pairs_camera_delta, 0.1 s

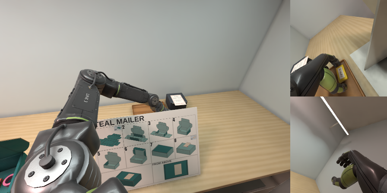R 506 232 50, 14 -17 98, 7 -98 -18, 44, tips 14 17 124, 21 77 125, 4 77 125, -12 77 122, -27 80 109. L 136 181 742, 1 85 53, -99 10 -13, 64, tips 15 -8 124, 24 -86 125, 6 -86 125, -10 -40 66, -21 -39 60. Base. Head 49 36. Camera 1457, 0 -81 -58

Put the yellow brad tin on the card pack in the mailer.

R: position x=+0 y=+0 z=+0 grip=+1 thumb thumb_x=+0 thumb_y=+0 thumb_z=+0 index index_x=+0 index_y=+0 index_z=+0 middle middle_x=+0 middle_y=+0 middle_z=+0 little little_x=+0 little_y=-1 little_z=+0 | L: position x=+0 y=+3 z=+2 grip=+1 thumb thumb_x=+0 thumb_y=+0 thumb_z=+0 index index_x=+0 index_y=+0 index_z=+0 middle middle_x=+0 middle_y=+0 middle_z=+0 ring ring_x=+0 ring_y=-1 ring_z=+0 little little_x=+0 little_y=+0 little_z=+0 | base forward=+0 left=+0 turn_left=+0.0
